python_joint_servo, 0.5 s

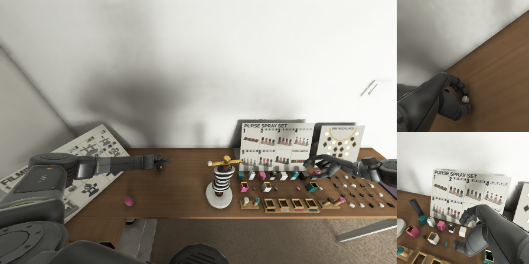R joints 69 62 -88 60 141 -50 -31, 530 -386 963, -14 56 -82, 97 24 0, 41, tips 14 19 124, 24 75 125, 6 74 125, -10 41 66, -22 40 59. L joints 52 56 -94 85 21 -42 90, 474 380 775, 0 0 -100, -94 -34 0, 24, tips 15 -27 125, 24 -66 125, 6 -65 125, -10 -40 66, -21 -39 60. Torso joints 396. Base. Head 15 42. Camera 72 21 1495, 72 20 -66, 26 -97 0
right.servo_j([1.201, 1.074, -1.530, 1.046, 2.469, -0.866, -0.542])
right.gripper.move(0.041)
right.move_thumb(0.014, 0.019, 0.124)
right.move_index(0.024, 0.075, 0.125)
right.move_middle(0.006, 0.074, 0.125)
right.move_ring(-0.010, 0.041, 0.066)
right.move_little(-0.022, 0.040, 0.059)
left.servo_j([0.914, 0.986, -1.642, 1.482, 0.369, -0.729, 1.563])
left.gripper.move(0.024)
left.move_thumb(0.015, -0.027, 0.125)
left.move_index(0.024, -0.066, 0.125)
left.move_middle(0.006, -0.065, 0.125)
left.move_ring(-0.010, -0.040, 0.066)
left.move_little(-0.021, -0.039, 0.060)
torso.move(0.396)
base.move(0.000, 0.000, 0.000)
head.move(0.264, 0.724)

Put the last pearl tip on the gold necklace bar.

right.move_middle(0.006, 0.075, 0.125)
right.move_ring(-0.010, 0.041, 0.065)
right.move_little(-0.021, 0.039, 0.059)
left.servo_j([0.910, 0.984, -1.643, 1.478, 0.363, -0.728, 1.567])
left.gripper.move(0.000)
left.move_thumb(0.015, -0.037, 0.125)
left.move_index(0.024, -0.058, 0.126)
left.move_middle(0.007, -0.057, 0.126)
left.move_ring(-0.010, -0.041, 0.065)
head.move(0.266, 0.724)
